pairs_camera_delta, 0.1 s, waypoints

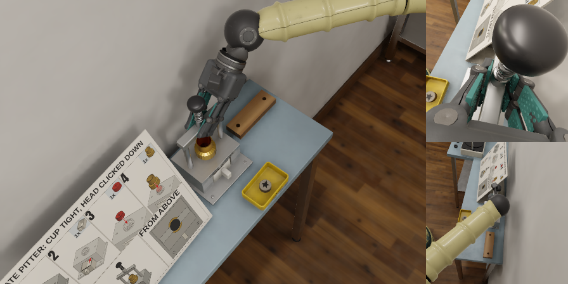R -27 -37 1101, -40 83 38, -74 -54 39, 24. Camera 1118, -9 -50 -86

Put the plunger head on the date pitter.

position x=+0 y=+3 z=+4 rotation rx=+0.2 ry=-0.5 rz=+0.3 grip=-23
